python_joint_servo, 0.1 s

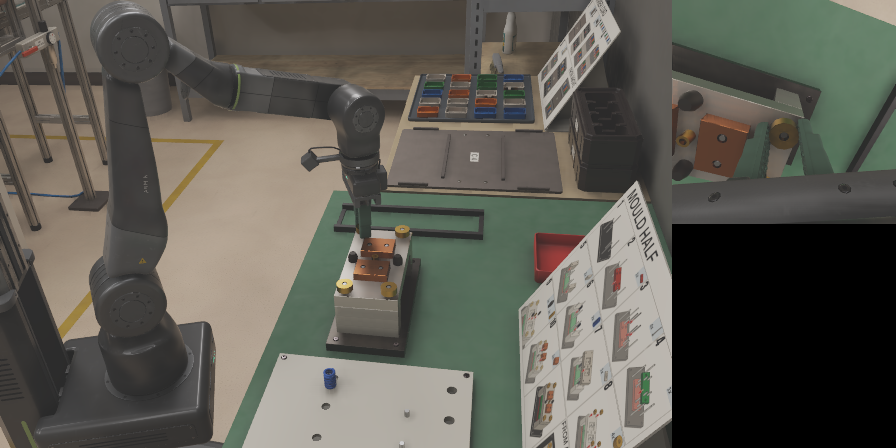R joints -16 20 88 0 72 -167, 488 57 96, 0 0 -100, -6 100 0, 26. Torso joints 354. Camera 349 -964 742, 7 85 -53, 99 -13 -7
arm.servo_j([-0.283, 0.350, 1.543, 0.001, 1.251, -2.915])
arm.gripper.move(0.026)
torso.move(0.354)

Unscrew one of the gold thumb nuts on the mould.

arm.servo_j([-0.280, 0.347, 1.544, 0.005, 1.246, -2.919])
arm.gripper.move(0.041)
